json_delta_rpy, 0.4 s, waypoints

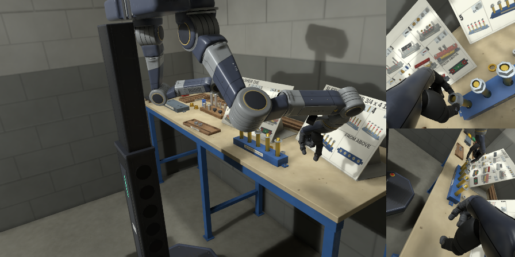R 376 -406 143, 0 0 -100, 14 99 0, 23, tips 16 20 124, 15 73 125, 7 43 74, -10 41 66, -21 39 60. L 439 51 125, 0 1 -100, -100 -2 0, 9, tips 15 -29 124, 16 -63 126, 7 -44 70, -10 -40 62, -21 -40 56. Base. Camera -357 -979 595, 43 83 -35, 87 -48 -8

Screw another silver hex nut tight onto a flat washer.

{"right": {"position": {"x": -0.3, "y": 0.4, "z": 0.3}, "rotation": {"roll": -0.1, "pitch": 0.0, "yaw": 0.0}, "thumb": {"thumb_x": 0.1, "thumb_y": 0.0, "thumb_z": 0.0}, "index": {"index_x": 0.2, "index_y": 0.0, "index_z": 0.0}, "middle": {"middle_x": 0.0, "middle_y": 0.0, "middle_z": 0.1}, "ring": {"ring_x": 0.0, "ring_y": 0.1, "ring_z": 0.0}, "little": {"little_x": 0.1, "little_y": 0.0, "little_z": 0.0}}, "left": {"position": {"x": -0.7, "y": 0.9, "z": -1.6}, "rotation": {"roll": -0.2, "pitch": 0.2, "yaw": -35.6}, "grip": 0.00, "thumb": {"thumb_x": 1.0, "thumb_y": -11.5, "thumb_z": -2.9}, "index": {"index_x": 1.3, "index_y": 11.4, "index_z": -3.5}, "middle": {"middle_x": 0.0, "middle_y": 0.0, "middle_z": -4.4}, "ring": {"ring_x": 0.1, "ring_y": -0.5, "ring_z": -4.4}, "little": {"little_x": 0.1, "little_y": -0.3, "little_z": -3.2}}, "base": {"forward": -0.1, "left": 0.1, "turn_left": 0.0}}
